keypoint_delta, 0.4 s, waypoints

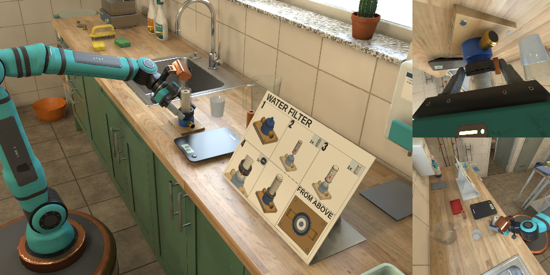R -70 707 1419, 73 57 -37, 45 0 89, 77. Base. Camera 771, 0 50 87, 100 0 0

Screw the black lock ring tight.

R490500452569501590471502610 B500500500
